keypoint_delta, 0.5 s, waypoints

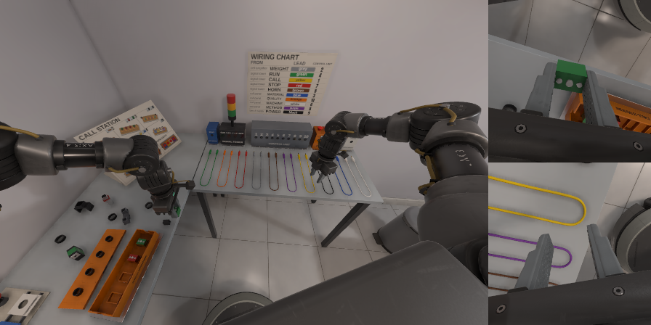R 340 607 505, 0 100 0, 37 0 -93, 38. L -257 570 311, 0 100 1, 2 1 -100, 29. Base. Camera 1455, 0 71 70, 100 0 0

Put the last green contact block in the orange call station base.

R501499500497501499497501499 L501500500498499527499500469 B521503676
